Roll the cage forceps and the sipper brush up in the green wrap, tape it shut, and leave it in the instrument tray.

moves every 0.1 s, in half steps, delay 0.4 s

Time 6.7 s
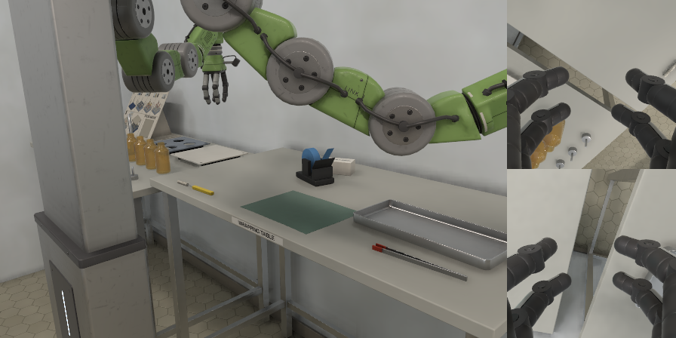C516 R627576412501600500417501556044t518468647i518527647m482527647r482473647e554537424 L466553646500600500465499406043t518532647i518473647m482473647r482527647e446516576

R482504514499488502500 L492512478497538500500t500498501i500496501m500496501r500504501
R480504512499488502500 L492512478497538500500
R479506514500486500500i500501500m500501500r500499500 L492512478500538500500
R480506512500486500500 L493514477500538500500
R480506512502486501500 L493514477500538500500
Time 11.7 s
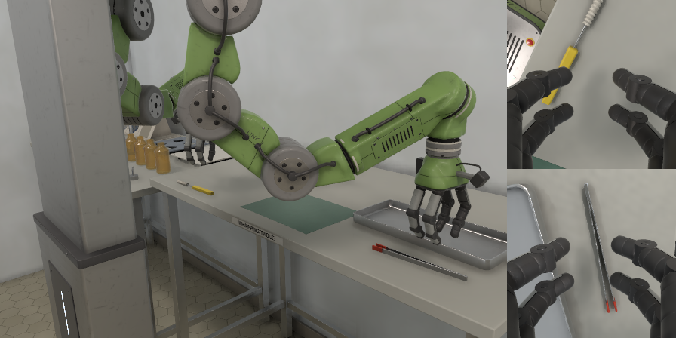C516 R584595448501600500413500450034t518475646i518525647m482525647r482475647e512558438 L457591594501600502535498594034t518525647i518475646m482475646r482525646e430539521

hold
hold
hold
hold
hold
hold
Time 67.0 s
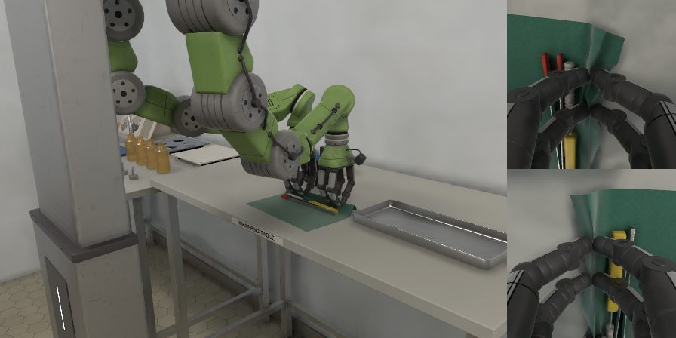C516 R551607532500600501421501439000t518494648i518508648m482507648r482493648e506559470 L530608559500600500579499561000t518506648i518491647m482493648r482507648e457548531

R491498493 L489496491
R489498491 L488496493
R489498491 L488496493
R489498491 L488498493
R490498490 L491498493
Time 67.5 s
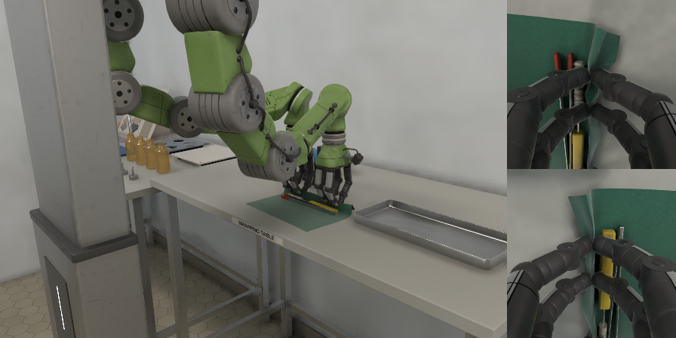C516 R549606530501600501421501439000t518494648i518508648m482507648r482493648e504560468 L527607558500600501579499561000t518506648i518491647m482493648r482507648e455548530

R490500490 L491500493
R489500491 L491500493
R489498491 L491500493
R489498491 L491500493
R489500491 L491502493
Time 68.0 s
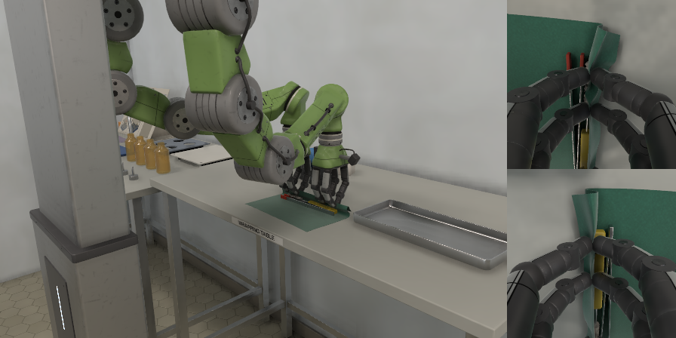C516 R546606528501600501421501439000t518494648i518508648m482507648r482493648e502561466 L525606556501600501579499561000t518506648i518491647m482493648r482507648e452549529

R491500493 L492500494
R494500495 L495500496
hold
hold
hold
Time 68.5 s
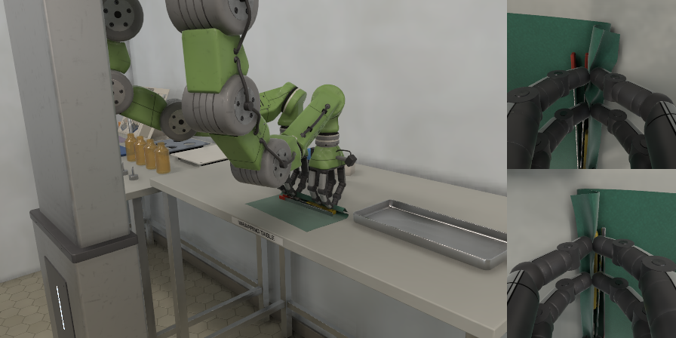C516 R544606527501600501421501439000t518494648i518508648m482507648r482493648e501562465 L523606555500600501579499561000t518506648i518491647m482493648r482507648e451549528

R495500496500502500500 L495498496
R491500493 L491498493500502500500
R490498490499502502500 L489498491
R492498491 L489500491
R491500493500502500500 L491498493500502500500
R491500493500502500500 L489500494
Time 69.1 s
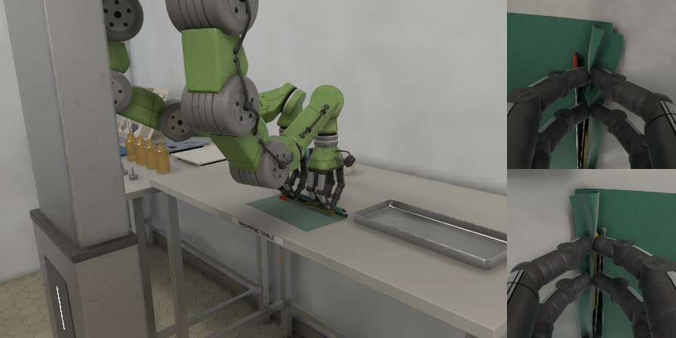C516 R543607526500600500421501439000t518494648i518508648m482507648r482493648e500562464 L523607554500600500579499561000t518506648i518491647m482493648r482507648e450549527

R491500493 L491500495
R492500494500502500500 L491500495500502500500
R493500492 L492500494
R493500492 L492502494
R493502492500502500500 L494502495
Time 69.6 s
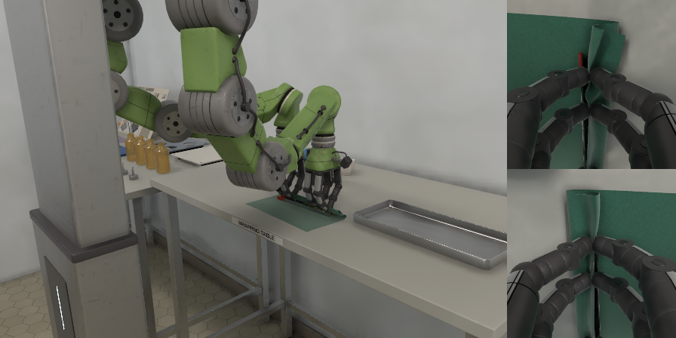C516 R541607524500600500419500441000t518494648i518508648m482507648r482493648e499563462 L520607552500600500580500560000t518506648i518491647m482493648r482507648e447550526

R492502494 L494502495501502498500
hold
hold
hold
hold
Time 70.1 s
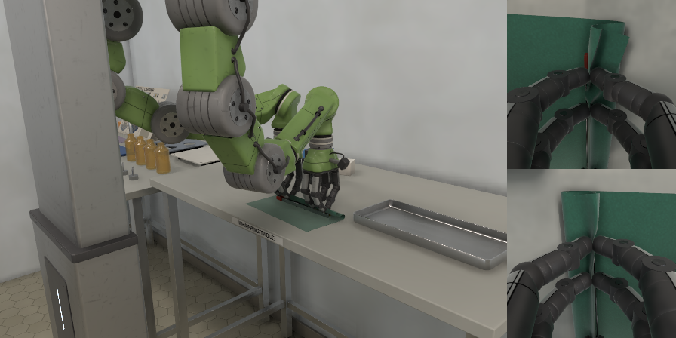C516 R539607523500600500419500442000t518494648i518508648m482507648r482493648e498563461 L519607551500600500581500559000t518506648i518491647m482493648r482507648e446550526

R498498496 L495498496
R497498495 L492498494
R495496493 L489498494
R494496495 L491496495
hold
R498500496
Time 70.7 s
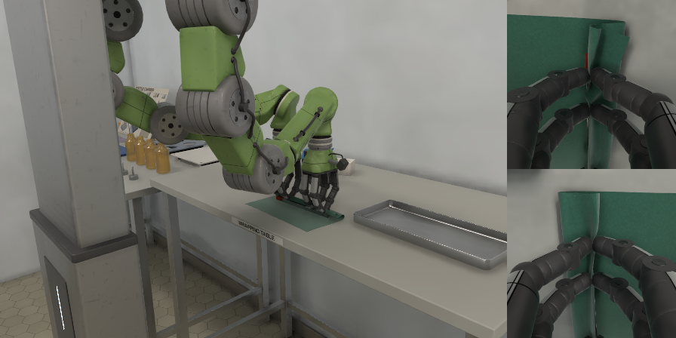C516 R539607522500600500419500442000t518494648i518508648m482507648r482493648e497563460 L518607551501600501581499558000t519506648i518491647m482493648r482507648e445551525

hold
hold
hold
R498496499i500473485 L498496499t500481490i500527486m500526485r500474485
R498494499t500510494i500483491m500484491r500516491 L498492499t500491494i500516492m500515491r500485491
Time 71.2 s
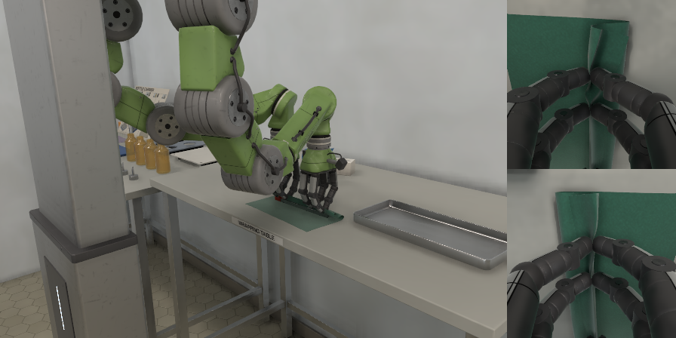C516 R538607522500600500419500442000t518494648i518508648m482507648r482493648e497563460 L517607550501600501581499558000t519506648i518491647m482493648r482507648e444551525

R500492500497500500500t500492498i500503497m500504497r500496497 L499492502499500502500t500510498i500496498m500494497r500506497
R499494502498500503500t500482499i500518499m500519499r500481499 L500494503496500505500t500522499i500481499m500480499r500521499
R502494504495500506500t500478500i500522500m500522500r500478500 L503494505494500508500t500524500i500477500m500477500r500524500
R503496505493500509500t500484500i500518501m500518501 L509494507493500509500t500516500
R505496509490500513500t500493500i500508500m500508500r500492500 L511492509490500513500t500505500i500492500m500492500r500508500
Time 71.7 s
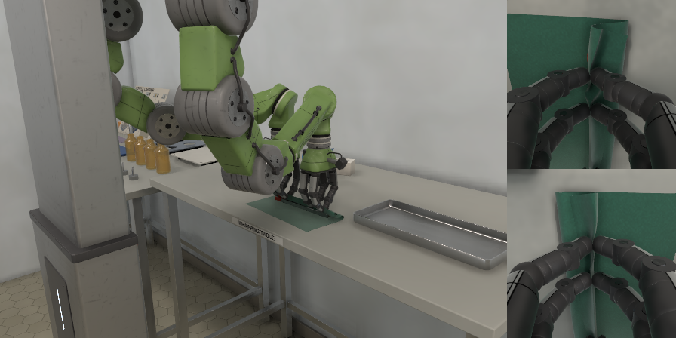C516 R538606522500600500419500442000t518494648i518508647m482507647r482493647e497563460 L517606550501600501581499558000t518507647i518491647m482492647r482507647e444550525

R506496512490500513500t500499500i500502500m500502500r500498500 L510494510489500514500
R504496508493500509500 L507494508493500509500
hold
hold
hold
